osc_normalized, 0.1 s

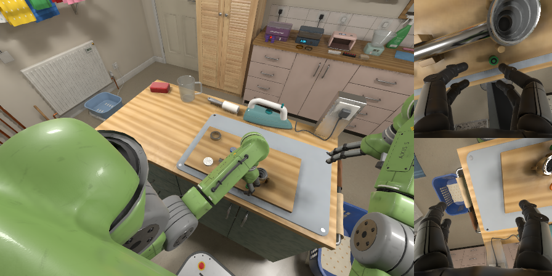R 610 -168 235, 1 1 -100, 0 100 1, 126, tips 18 -74 147, 18 74 147, -18 74 147, -18 -74 147. L 438 123 53, 0 0 -100, -14 -99 0, 54, tips 18 35 147, 18 -35 147, -18 -35 147, -18 34 147. Base. Camera 96 47 724, 52 39 -76, 60 -80 0

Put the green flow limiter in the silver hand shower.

[0.000, 0.000, 0.000, 0.000, 0.000, 0.000, -1.00, 0.000, 0.000, 0.000, 0.000, 0.000, 0.000, 0.000, 0.000, 0.000, 0.000, 0.000, 0.000, 0.000, -0.035, -0.012, 0.001, 0.000, -0.026, 0.14, 0.000, 0.000, 0.000, 0.000, 0.000, 0.000, 0.000, 0.000, 0.000, 0.000, 0.000, 0.000, 0.000, 0.000, 0.000]
